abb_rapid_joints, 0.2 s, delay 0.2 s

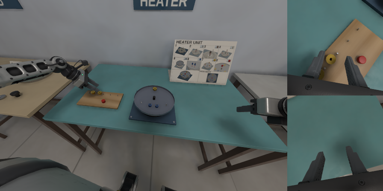R joints 57 77 -55 128 -119 72 47, 450 -299 956, 57 4 -82, 7 -100 0, 45. L joints 77 80 -90 81 -61 56 -63, 477 438 876, 37 -42 -83, -78 -62 -3, 43. Torso joints 378. Base. Head 17 44. Camera 118 24 1255, 69 21 -70, 29 -96 0
T_ROB_R: MoveAbsJ [57.3,76.9,-55.4,127.7,-119.0,71.6,47.4], vmax, fine, tool0;
T_ROB_R: g_MoveTo 45.4;
T_ROB_L: MoveAbsJ [76.8,79.8,-89.9,81.1,-60.9,56.4,-62.6], vmax, fine, tool0;
T_ROB_L: g_MoveTo 43.2;
Set_torso [378.0];
Set_base [0.0,0.0,0.0];
Set_head [16.8,44.1];

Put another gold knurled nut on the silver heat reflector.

T_ROB_R: MoveAbsJ [57.3,76.9,-55.4,127.7,-119.0,71.7,47.4], vmax, fine, tool0;
T_ROB_R: g_MoveTo 45.8;
T_ROB_L: MoveAbsJ [75.1,80.8,-89.8,78.8,-57.1,55.8,-64.1], vmax, fine, tool0;
T_ROB_L: g_MoveTo 42.2;
Set_base [0.1,0.0,0.0];
